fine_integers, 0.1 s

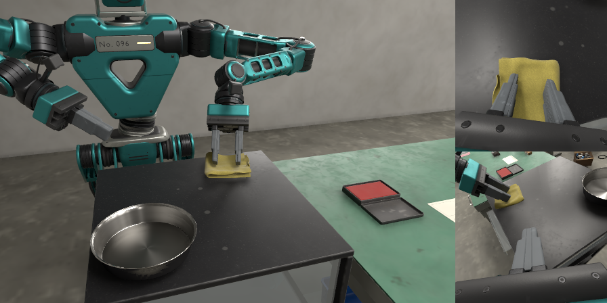R 448 -65 981, 37 79 -50, 91 -42 0, 0. L 476 185 901, 63 -23 -74, -33 -94 0, 40. Camera 1145 -12 1236, -87 26 -41, 28 96 0
44764,-6488,98136,-19675,-12569,-11422,0,47566,18477,90109,27765,-4767,10759,4005

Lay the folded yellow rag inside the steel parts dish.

44812,-6493,98081,-19682,-12564,-11412,20,47553,18479,89733,27845,-4807,10686,4000
